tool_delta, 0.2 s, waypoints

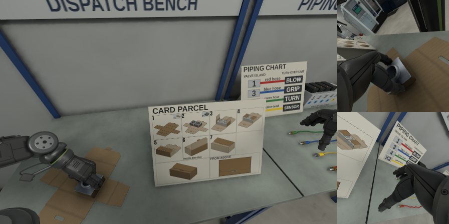R 441 312 267, 0 100 0, 28 0 96, 81, tips 13 -10 103, 18 89 104, 3 89 105, -11 90 102, -24 88 86. L -286 503 201, 0 100 0, -97 0 26, 62, tips 13 -4 105, 19 -79 106, 5 -79 105, -9 -36 47, -19 -36 43. Base. Camera 535, 0 64 76, 100 0 0

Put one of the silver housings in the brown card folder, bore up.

R500500500500500500500 L500500499500500499495t500501500i500500500m500500500r500500500l500500500 B500500500
